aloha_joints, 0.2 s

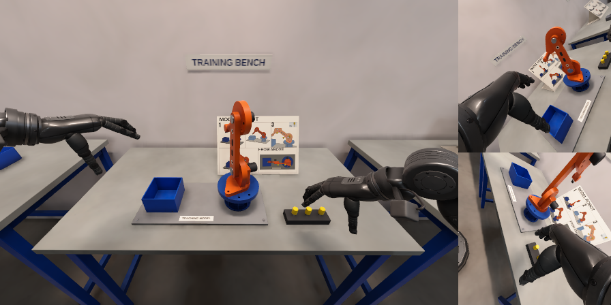R joints 42 62 -15 124 84 -87 0, 401 -261 992, 0 0 -100, 71 70 0, 96, tips 15 -12 123, 21 106 124, 4 106 125, -13 107 122, -28 104 102. L joints 55 58 -6 111 89 -80 1, 472 280 1145, 30 -30 -90, -73 54 -43, 96, tips 15 12 123, 21 -106 124, 4 -106 125, -13 -107 122, -28 -104 102. Torso joints 258. Base. Head 0 29. Camera 119 0 1368, 84 0 -54, 0 -100 0
[0.960, 1.007, -0.109, 1.934, 1.546, -1.392, 0.012, 1.00, 0.015, 0.012, 0.123, 0.021, -0.106, 0.124, 0.004, -0.106, 0.125, -0.013, -0.107, 0.122, -0.028, -0.104, 0.102, 0.731, 1.073, -0.253, 2.156, 1.472, -1.520, 0.003, 1.00, 0.015, -0.012, 0.123, 0.021, 0.106, 0.124, 0.004, 0.106, 0.125, -0.013, 0.107, 0.122, -0.028, 0.104, 0.102, 0.258, 0.000, 0.000, 0.000, -0.002, 0.498]

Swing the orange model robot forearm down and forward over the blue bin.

[0.991, 0.923, -0.125, 1.880, 1.576, -1.352, -0.103, 1.00, 0.015, 0.012, 0.123, 0.021, -0.106, 0.124, 0.004, -0.106, 0.125, -0.013, -0.107, 0.122, -0.028, -0.104, 0.102, 0.731, 1.073, -0.253, 2.155, 1.472, -1.520, 0.002, 1.00, 0.015, -0.012, 0.123, 0.021, 0.106, 0.124, 0.004, 0.106, 0.125, -0.013, 0.107, 0.122, -0.028, 0.104, 0.102, 0.258, 0.000, 0.000, 0.000, -0.001, 0.499]
